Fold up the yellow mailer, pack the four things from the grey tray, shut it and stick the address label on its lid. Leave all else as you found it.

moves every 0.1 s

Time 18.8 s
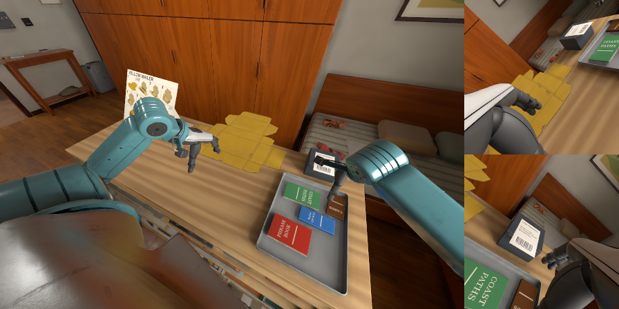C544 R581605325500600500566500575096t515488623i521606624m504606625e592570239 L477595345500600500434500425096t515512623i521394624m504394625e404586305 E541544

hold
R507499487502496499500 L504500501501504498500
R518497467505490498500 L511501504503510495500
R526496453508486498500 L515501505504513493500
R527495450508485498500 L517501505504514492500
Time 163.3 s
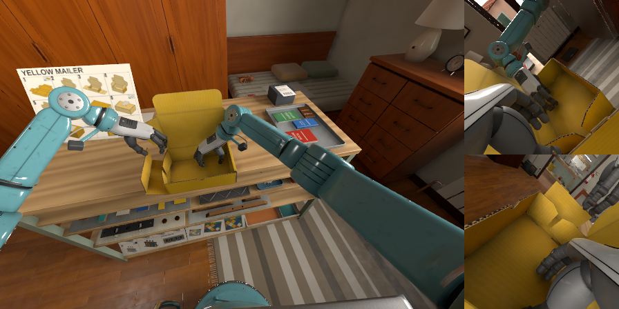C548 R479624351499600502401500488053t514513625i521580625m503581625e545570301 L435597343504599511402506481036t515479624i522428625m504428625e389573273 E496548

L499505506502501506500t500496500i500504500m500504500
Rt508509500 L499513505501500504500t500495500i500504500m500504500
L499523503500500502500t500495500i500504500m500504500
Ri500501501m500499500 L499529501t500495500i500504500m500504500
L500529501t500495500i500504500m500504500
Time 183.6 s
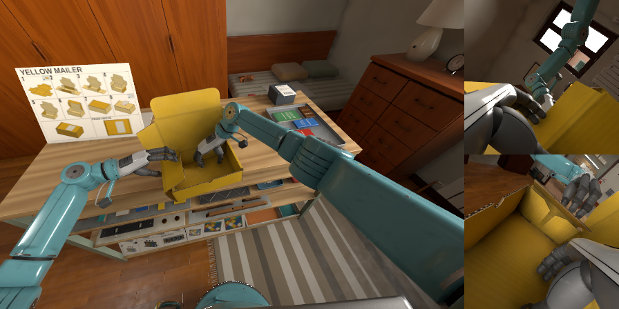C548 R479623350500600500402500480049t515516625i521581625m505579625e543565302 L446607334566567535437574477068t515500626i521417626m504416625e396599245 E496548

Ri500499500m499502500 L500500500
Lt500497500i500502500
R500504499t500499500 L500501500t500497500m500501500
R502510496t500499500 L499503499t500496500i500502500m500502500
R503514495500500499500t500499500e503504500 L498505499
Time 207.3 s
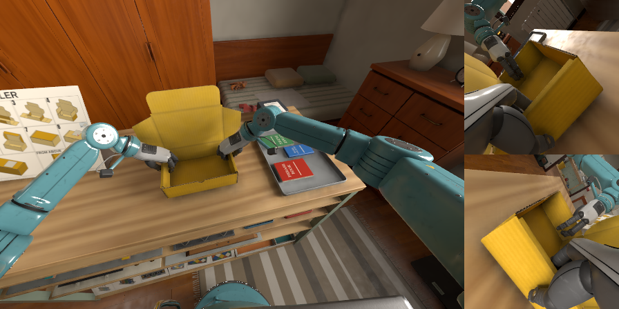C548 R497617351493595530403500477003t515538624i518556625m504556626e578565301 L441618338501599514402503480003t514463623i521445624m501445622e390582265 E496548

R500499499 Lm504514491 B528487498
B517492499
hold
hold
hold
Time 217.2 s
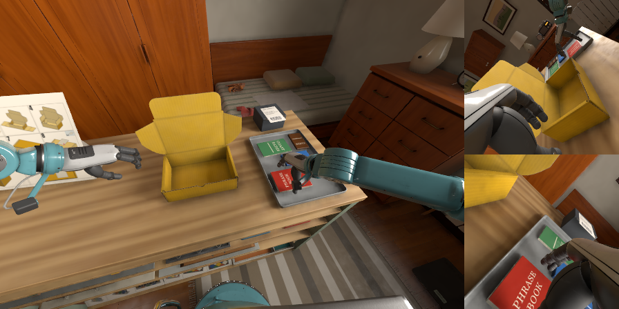C548 R549621331500600502478498598096t515490624i521603625m504604625e618565270 L425593319512595528417525451042t515482624i521425625m504425625e369570233 E496548

R500513500
R500508500
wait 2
Rt500506501i500499500m501497500
Rt500508501i500496500m500494500
Ri500495500
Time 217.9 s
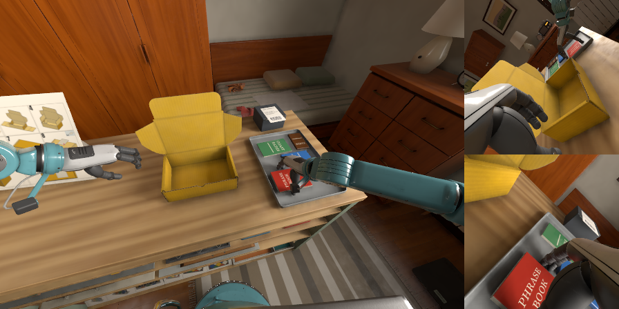C548 R549624331499600502478498598092t515493624i521601626m504601625e618567270 L425593319512595528417525451042t515482624i521425625m504425625e370570233 E496548

Rt501506500i500495500m500494500
Rt501506500i500495500m500494500
Rt500506500i500495500m500494500
Rt500503501i500495500m500499501
Rt500506501i500499500m500499500
Rt500511501i500497501m500498500
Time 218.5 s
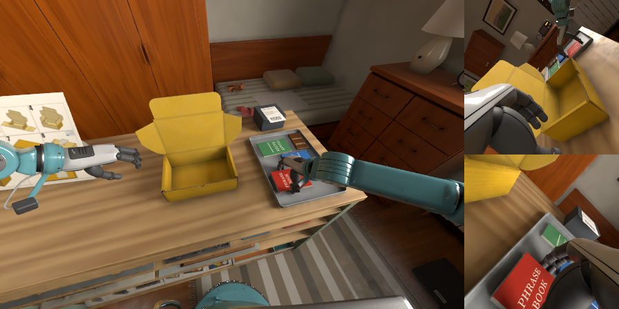C548 R549624331500600502478498598082t515497624i521594625m504594625e618567270 L425593319513595528417525451042t515482624i521425625m504425625e370570233 E496548

Rt500514501i500496501m500497500
Ri500495501
hold
R500498500i500494501
R500495500t501512501m500496500
R500492501
R500490501
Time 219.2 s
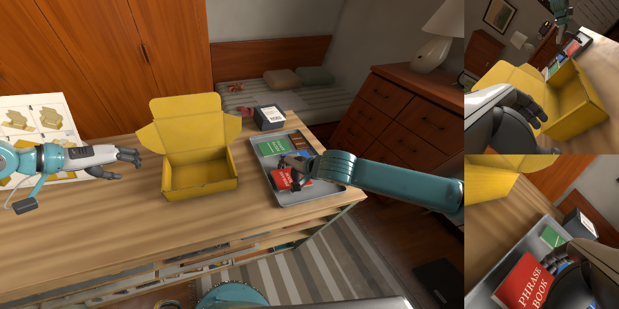C548 R549622331500600502478498598081t515499624i521594626m504595625e618566270 L425593319513595528417525451042t515482624i521425625m504425625e370570233 E496548

R500485500e503490502
R500482500
R500487500
L500500500
hold
hold
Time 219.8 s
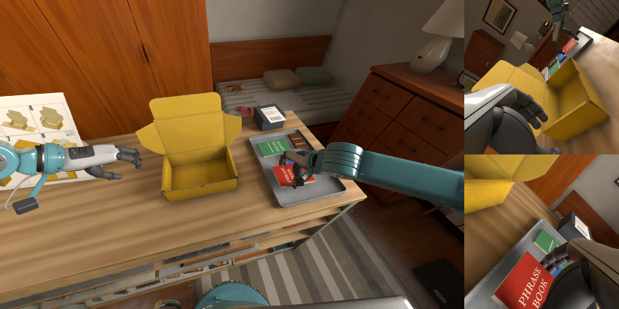C548 R549616331500600502478498598081t515499624i521594626m504595625e619563271 L425593319513595528417525451042t515482624i521425625m504425625e370570233 E496548

R491483502
R480468504
R469465506
R460472507499500500500
R454477508
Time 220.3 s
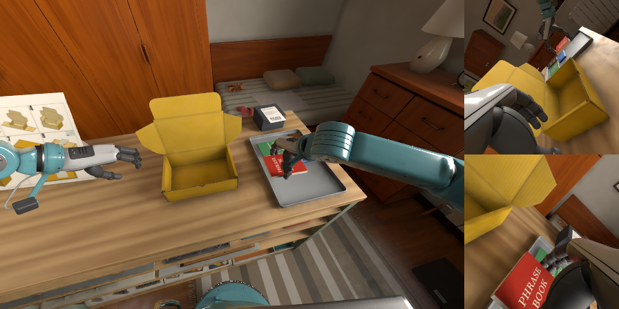C548 R536603334499600502478498598081t515499624i521594626m504595625e610563282 L425593319512595528417525451042t515482624i521425625m504425625e369570233 E496548

R451480507e456500537
R449484505t499511501e454498534
R448489502
R447495499500500500500
R446500497
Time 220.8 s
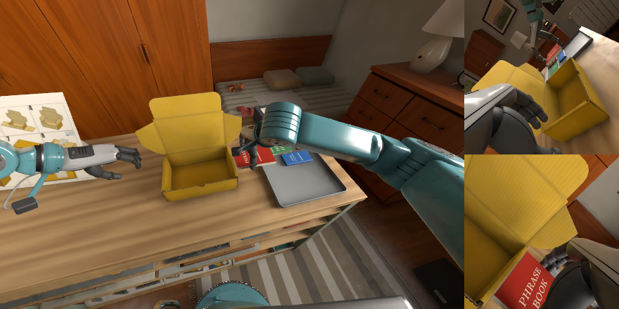C548 R509596336499600501478499598081t515499624i521594626m504595625e586564299 L425593319512595528417525451042t515482624i521425625m504425625e369570233 E496548

R446503496
R446503496500500500500e448499511
R446504497e448497507
R448507498500500500500e450499503
R453515498e456504498
